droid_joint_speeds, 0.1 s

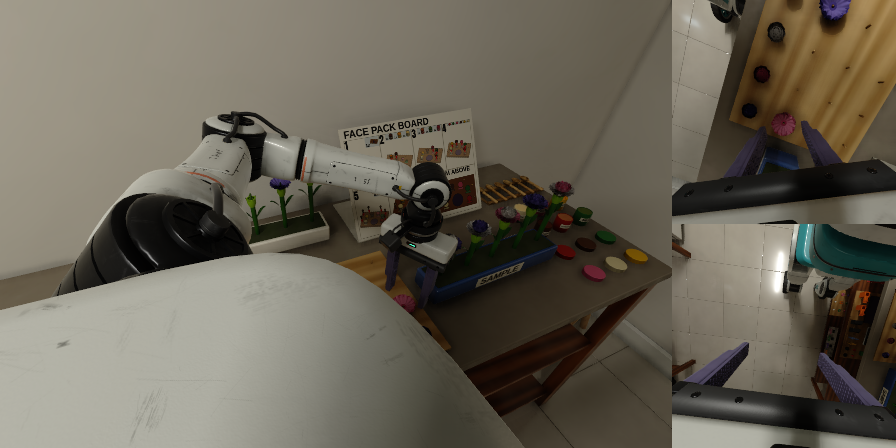R joints 99 42 -62 119 -65 115 -95, 331 -170 372, 0 0 -100, 0 100 0, 128. L joints 45 76 -60 102 -103 78 -125, 396 437 65, 0 0 -100, -52 85 0, 64. Torso joints 403. Base. Head 69 39. Camera 101 80 603, 28 72 -63, 93 -36 0

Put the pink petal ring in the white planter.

[0.00, 0.01, 0.00, 0.01, 0.00, 0.00, 0.00, 0.00, -0.09, -0.07, -0.05, -0.08, -0.08, -0.13, 0.00, 0.50, 0.000, 0.000, 0.000, 0.00, 0.00, 0.00]
